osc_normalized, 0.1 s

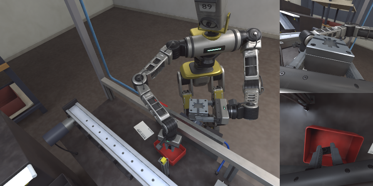R 522 -326 71, 5 -3 -100, -51 -86 0, 22. L 465 -176 296, -24 -97 -9, -97 24 0, 80. Camera 962 -363 967, -70 -9 -71, 4 99 -16

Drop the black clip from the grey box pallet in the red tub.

[0.000, 0.000, 0.000, 0.000, 0.000, 0.000, 0.69, 0.000, 0.000, 0.000, 0.000, 0.000, 0.000, -0.27]
